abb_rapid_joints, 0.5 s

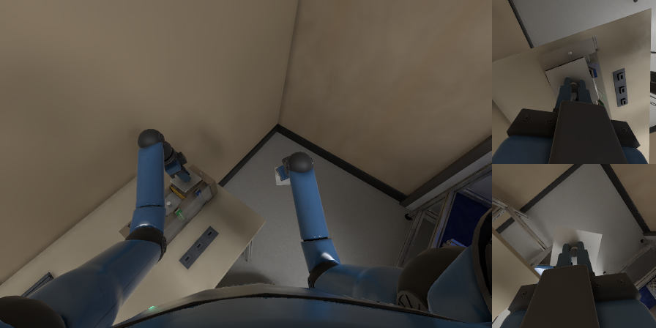R joints -1 3 102 -4 -80 -16, 549 -218 143, 42 -5 -91, 26 -95 18, 15. L joints 3 23 77 16 -104 -72, 568 180 150, -4 -27 -96, -95 -28 12, 15. Torso joints 845. Base. Camera 101 -7 908, 55 -6 -83, -10 -99 0
T_ROB_R: MoveAbsJ [-1.4,3.4,101.6,-3.8,-80.3,-16.2], vmax, fine, tool0;
T_ROB_R: g_MoveTo 14.6;
T_ROB_L: MoveAbsJ [2.8,23.5,77.5,15.9,-103.5,-72.0], vmax, fine, tool0;
T_ROB_L: g_MoveTo 14.8;
Set_torso [845.0];
Set_base [0.0,0.0,0.0];

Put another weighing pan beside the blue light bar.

T_ROB_R: g_MoveTo 0.2;
T_ROB_L: MoveAbsJ [2.9,23.3,74.5,15.7,-100.6,-72.9], vmax, fine, tool0;
T_ROB_L: g_MoveTo 0.2;
Set_base [0.1,-0.1,0.0];
